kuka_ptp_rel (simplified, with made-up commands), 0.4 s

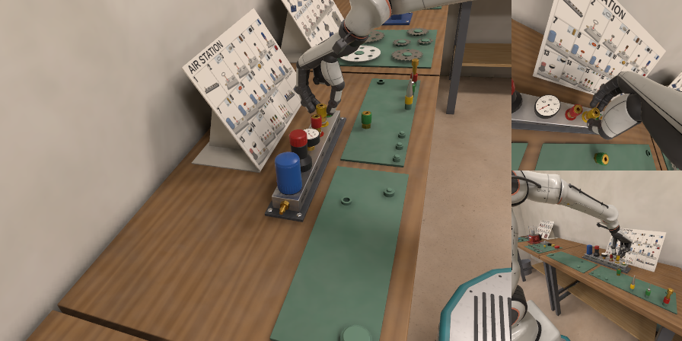R joints 11 6 97 -22 49 0, 663 -119 88, -2 -1 -100, 94 -34 -1, 28, tips 21 42 176, 34 91 178, 9 91 178, -14 57 94, -30 56 84. Torso joints 249. Base. Camera 396 801 598, 38 -72 -58, -92 -37 -13

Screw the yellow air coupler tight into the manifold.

PTP_REL {A1 6.00, A2 2.19, A3 -2.68, A4 23.45, A5 4.32, A6 -42.34}
GRIP(28.2)
